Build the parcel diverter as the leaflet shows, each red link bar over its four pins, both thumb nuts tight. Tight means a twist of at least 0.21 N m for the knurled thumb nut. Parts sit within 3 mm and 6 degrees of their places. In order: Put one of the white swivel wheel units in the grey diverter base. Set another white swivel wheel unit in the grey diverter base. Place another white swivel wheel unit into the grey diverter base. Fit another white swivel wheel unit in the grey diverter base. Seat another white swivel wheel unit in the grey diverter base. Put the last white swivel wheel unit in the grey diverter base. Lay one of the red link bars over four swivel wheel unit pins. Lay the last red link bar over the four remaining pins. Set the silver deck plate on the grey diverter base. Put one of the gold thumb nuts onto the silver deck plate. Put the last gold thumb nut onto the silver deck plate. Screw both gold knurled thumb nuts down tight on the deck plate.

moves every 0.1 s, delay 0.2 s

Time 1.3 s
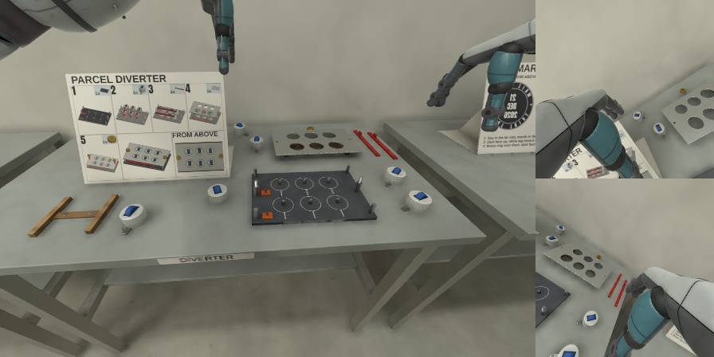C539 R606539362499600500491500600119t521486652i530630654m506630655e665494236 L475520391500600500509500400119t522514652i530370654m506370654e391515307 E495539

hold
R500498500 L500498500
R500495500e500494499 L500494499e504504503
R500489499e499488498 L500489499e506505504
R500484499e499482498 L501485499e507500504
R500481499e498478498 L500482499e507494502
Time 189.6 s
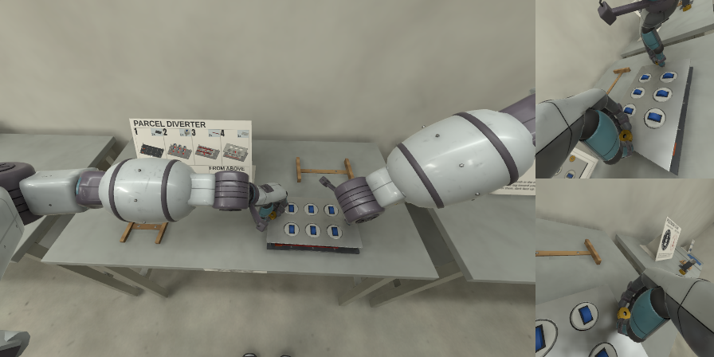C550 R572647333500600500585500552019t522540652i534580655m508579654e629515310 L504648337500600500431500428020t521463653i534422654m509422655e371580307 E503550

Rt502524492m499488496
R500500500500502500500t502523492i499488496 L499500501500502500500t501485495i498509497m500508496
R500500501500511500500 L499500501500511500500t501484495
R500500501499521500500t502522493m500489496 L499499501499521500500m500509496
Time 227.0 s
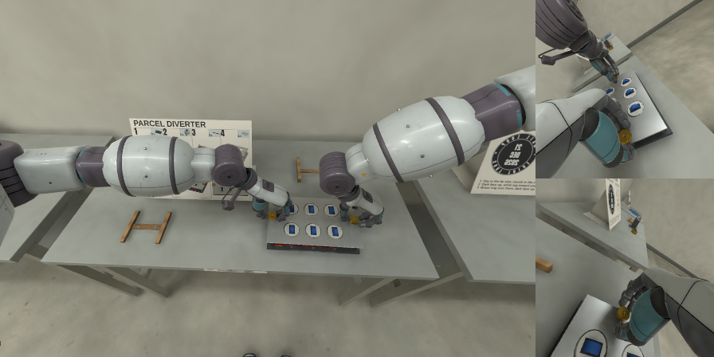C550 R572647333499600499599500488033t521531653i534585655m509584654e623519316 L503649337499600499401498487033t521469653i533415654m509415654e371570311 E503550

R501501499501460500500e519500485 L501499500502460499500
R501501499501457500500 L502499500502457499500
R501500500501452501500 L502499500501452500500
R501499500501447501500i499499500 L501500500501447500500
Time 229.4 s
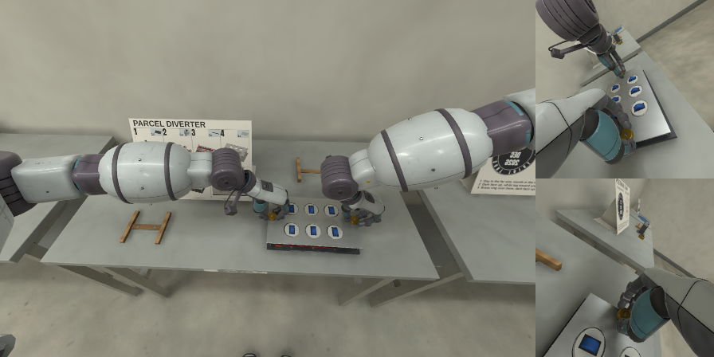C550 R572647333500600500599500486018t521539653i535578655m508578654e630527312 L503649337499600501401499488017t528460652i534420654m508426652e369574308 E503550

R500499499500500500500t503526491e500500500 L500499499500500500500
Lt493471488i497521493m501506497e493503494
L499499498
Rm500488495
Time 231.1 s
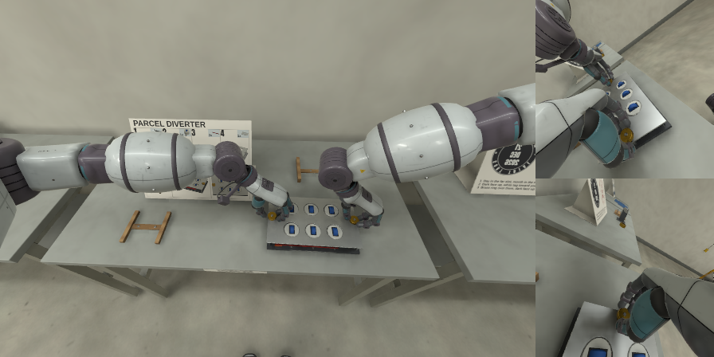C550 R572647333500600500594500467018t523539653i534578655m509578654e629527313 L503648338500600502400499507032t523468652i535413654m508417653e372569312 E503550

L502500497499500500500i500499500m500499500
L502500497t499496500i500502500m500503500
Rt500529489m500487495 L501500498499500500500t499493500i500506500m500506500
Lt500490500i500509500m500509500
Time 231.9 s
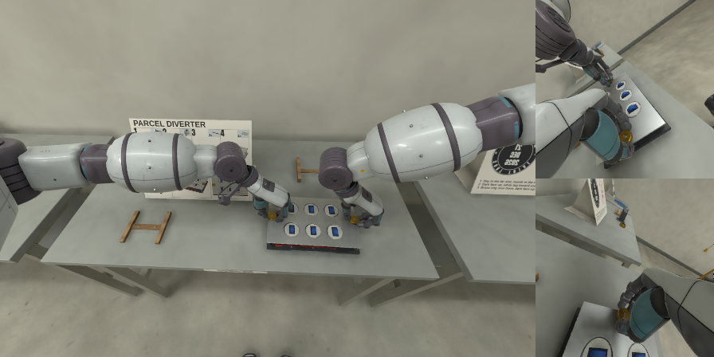C550 R572647333500600500594500467019t522539653i534578655m509578654e629527313 L504648337500600500400500507023t521465654i534422655m509421655e372570313 E503550

Lt503469490i498512496m499511495
Lt504463486i497517495m499516493
Lt504465486i497517494
Lm499516493
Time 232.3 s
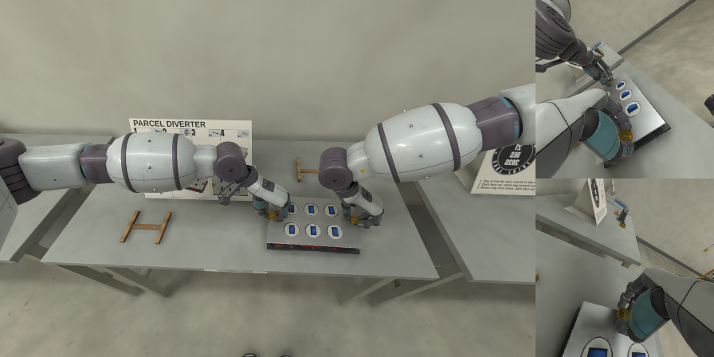C550 R572647333500600500594500467019t522539653i535578655m509578654e629527313 L504649337499600500400499507019t521462653i534422654m509422654e372570312 E503550

hold
Lt504466487
Lt503467487m500515493
Lt503468488i498515495m500514494
Lt503469489
Rt499527490m499488495 Lt503470489i497514495m499513494
L501499500500504500500t503466487i497516494m499515493
L501499500500509500500t504465486m499516493
L501499500500513499500i497517494
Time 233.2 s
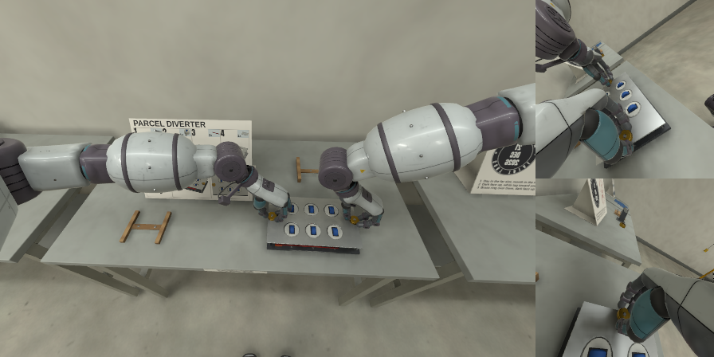C550 R572647333500600500594500467019t522539653i535578655m509578654e629527313 L504649337500600500400500507019t521462653i534423654m508423654e372570312 E503550

L501499500500515499500
L501499500500515500500
L501499500500515500500t500465486m500514494
L501499499500515500500e511499509
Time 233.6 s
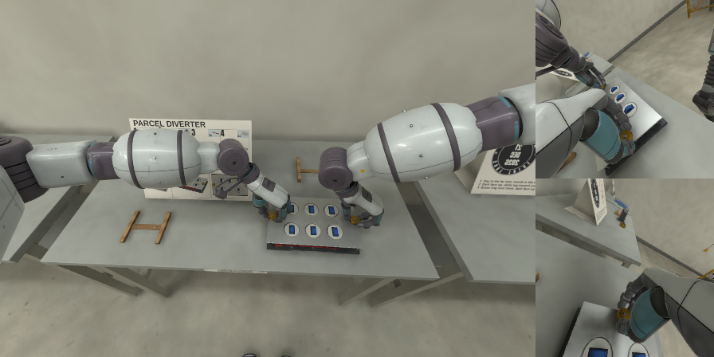C550 R572647333500600500594500467018t522539653i535578655m508578654e629527313 L504649337500600500403500525018t525462653i534422655m508424654e374570314 E503550

L501499499500515500500t497465486m500513494
L501499499500516501500
L501499499500516500500t494466486
L501499498500513500500
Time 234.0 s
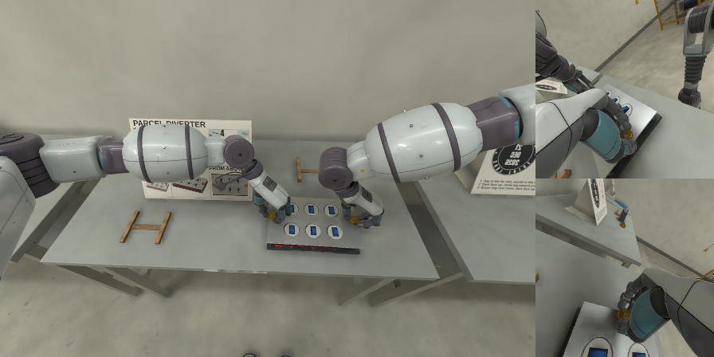C550 R572647333500600500594500467018t521539653i535578655m508578654e629527313 L504648337500600500410500544017t528461653i534422655m508425654e378570317 E503550

L500499498500509500500t492466486i497519493m501511494
L500499497500507501500
L500499497500507501500
L500499497500506500500t493466486m500510495
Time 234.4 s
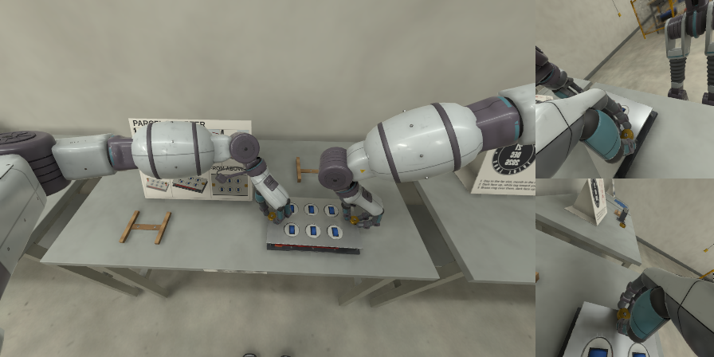C550 R572647333500600500594500467018t521539653i535578655m508578654e629527313 L504648337500600500418500557017t526461653i534420655m508427653e381571319 E503550

L500499497500506500500
L499499497500506500500
R500499499500500500500t500528490m500487494 L500500499500499500500t492466486i498521493
hold
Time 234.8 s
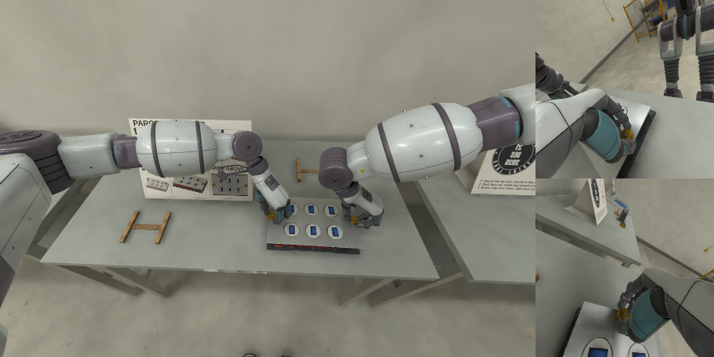C550 R572647333500600500594500467018t521539653i535578655m508578654e629527313 L504649338500600500422500562017t526461653i533420655m508427653e383571320 E503550

hold
hold
Lt492467486m501509496
R499499499500501500500
R499499499500508500500
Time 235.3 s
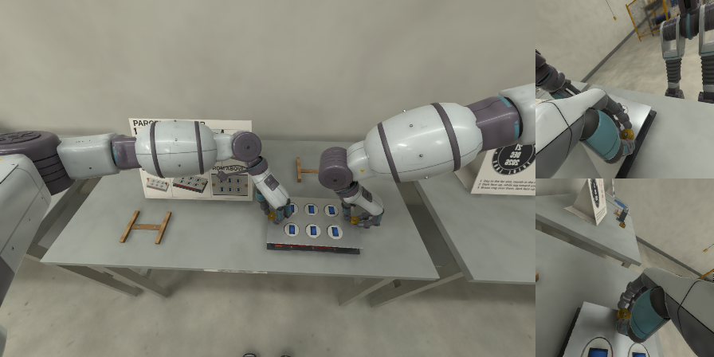C550 R572647333500600500594500466018t521539653i535578655m509578654e629527313 L504649338500600500420500560017t524461653i535420655m508427653e383572320 E503550

R500499499500519500500
R500499499500534500500e498496501
R500499498500546500500 L498499498t509473491i495524492m499510496
R499499498500553500500t506528490 Lt517482494i496519493m498512494
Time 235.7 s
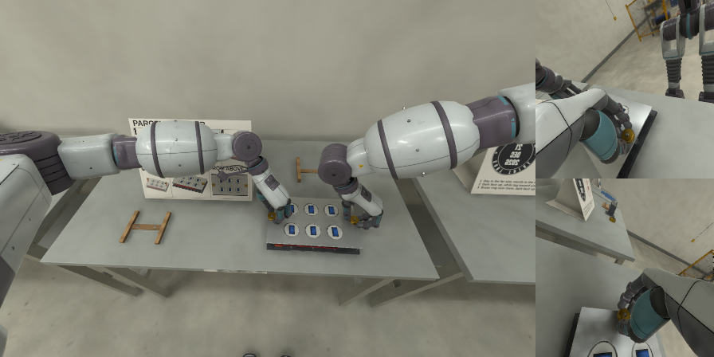C550 R572647333500600500587500450018t518539653i535576654m509579654e629528313 L505649338500600500420500560004t507449648i535422655m509429652e383572320 E503550

R499499498499555501500e514498488 Lt516483494i496519493
R499499498500555501500t510528490i497487495m499485494 Lt515485495i496520493m499513494
R499499499500555500500e519491481
R499499499500555501500t514528491e521488478 Lt514485494m499515493
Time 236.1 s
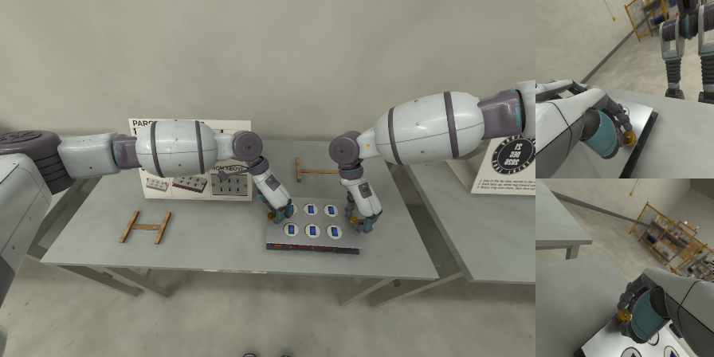C550 R572647333500600500530500405017t513539652i535574654m509579654e631527311 L505648337501600501420500560000t510440645i535425654m508428653e383571320 E503550

R499500500500493500500t517528491i496488496m499487495e498502502 L499500500500500500500t514484494i496520493m499517492
hold
Rt519529490 Lt514482493
Rt514529490i497484494m500491496 Li495519493m498518492
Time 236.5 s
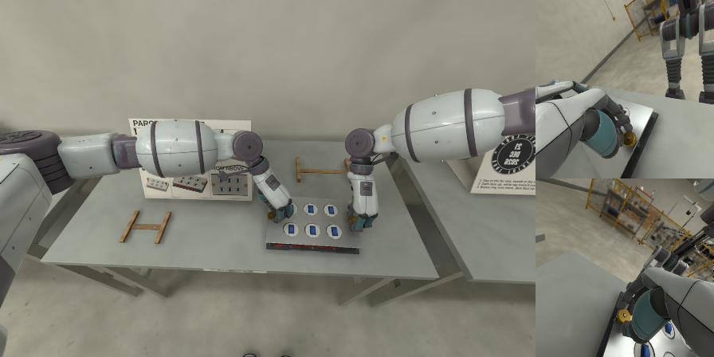C550 R572647333501600500506500400017t514538652i534576654m509575653e636525307 L505648338501600501420500560000t510441646i535427654m509428654e383572321 E503550

Lt514482493
R501500500500500500500t514528491m499492496 Li495520492m499518491
Rt515528490 Lt515480492
R501500500 Li496520492m499518490
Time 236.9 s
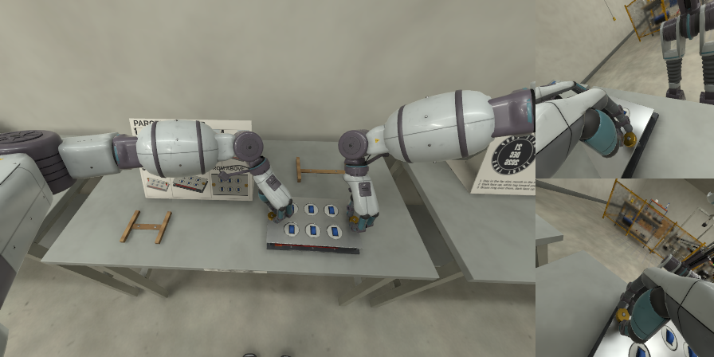C550 R572647333501600500509500400017t515538652i535577654m509575654e634526309 L506648338501600501420500560000t510441647i534427655m508429655e383572321 E503550

Rt515528490
Rt514526492i496485495m500493497
Rt506512497i498493498m500497499
Rt499500500i501500500m500501500
Rt500500499i501501500
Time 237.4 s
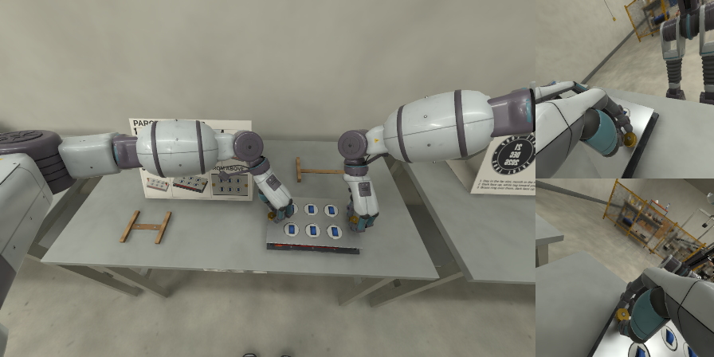C550 R572647333501600500509500400018t516538653i534577655m508575653e634526309 L506647337501600501420500560000t510441647i535427655m508429655e383572321 E503550

Rt501500500i500501500m500501500 Lt514479491
Rt502500500i499501500m500501500
Rt502500500i500502500m500502500
Rt503496500i500506500m500506500
Rt505494500i500506500m500507500
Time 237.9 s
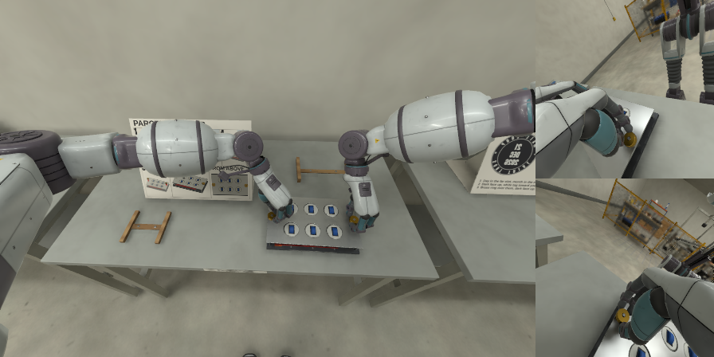C550 R572647333501600500509500400022t515535653i535579655m508577653e634526309 L506647337501600501420500560000t510441647i535427655m508429655e383572321 E503550

Rt506495501i499504500m501506501
Rt504499501
R501500501
R503500502500501501500t500503500i500499500
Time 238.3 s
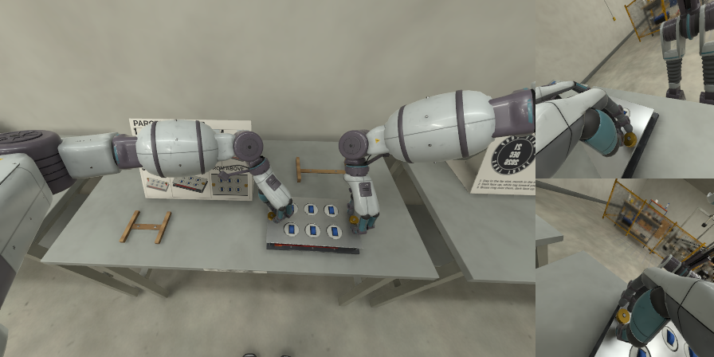C550 R572647333501600500509500400035t521529653i534585655m509584654e634526308 L506647337501600501420500560000t510441647i535427655m508429655e383572321 E503550

R503500502t500505500i500496500m500496500 Lm499519490
Rt500508500i500492500m500493500
R500500500t500506500i500495500
Rt500505500i500495500m500501500
